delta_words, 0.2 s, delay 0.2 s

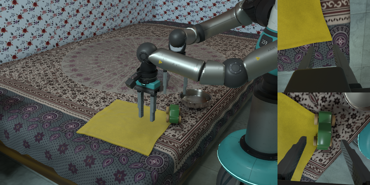R 151 560 1165, 0 100 0, 100 0 -8, 70. L 28 544 931, 0 100 0, 81 0 -58, 36. Camera 689, 0 44 90, 100 0 0

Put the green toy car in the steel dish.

R right 1 down 33 near 7 ccw 2 L right 0
